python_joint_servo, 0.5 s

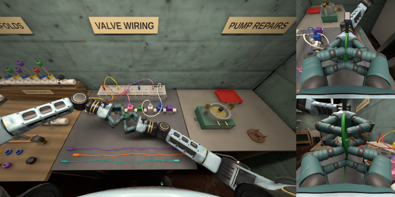R joints 15 21 -56 96 138 -26 -22, 389 139 120, 21 97 13, 98 -21 0, 3, tips 19 -9 106, 19 10 106, -19 5 111, -19 -5 110. L joints 62 70 -83 110 142 -55 0, 385 116 144, -15 -88 -44, -99 17 0, 0, tips 18 7 107, 19 -7 107, -19 -5 108, -19 4 108. Torso joints 692. Base. Head 0 49. Camera 131 1 590, 66 0 -75, 0 -100 0
right.servo_j([0.267, 0.372, -0.979, 1.683, 2.405, -0.452, -0.392])
right.gripper.move(0.003)
right.move_thumb(0.019, -0.009, 0.106)
right.move_index(0.019, 0.010, 0.106)
right.move_middle(-0.019, 0.005, 0.111)
right.move_ring(-0.019, -0.005, 0.110)
left.servo_j([1.079, 1.215, -1.440, 1.917, 2.474, -0.964, 0.006])
left.gripper.move(0.000)
left.move_thumb(0.018, 0.007, 0.107)
left.move_index(0.019, -0.007, 0.107)
left.move_middle(-0.019, -0.005, 0.108)
left.move_ring(-0.019, 0.004, 0.108)
torso.move(0.692)
base.move(0.000, 0.000, 0.000)
head.move(-0.001, 0.850)

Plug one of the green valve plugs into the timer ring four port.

right.servo_j([0.268, 0.371, -0.980, 1.683, 2.404, -0.450, -0.391])
right.gripper.move(0.000)
right.move_thumb(0.019, 0.005, 0.094)
right.move_index(0.019, -0.011, 0.084)
right.move_middle(-0.019, -0.020, 0.078)
right.move_ring(-0.019, 0.020, 0.078)
left.servo_j([1.078, 1.213, -1.441, 1.917, 2.474, -0.962, 0.006])
left.gripper.move(0.025)
left.move_thumb(0.019, 0.021, 0.109)
left.move_index(0.019, -0.021, 0.109)
left.move_middle(-0.019, -0.019, 0.109)
left.move_ring(-0.019, 0.019, 0.109)
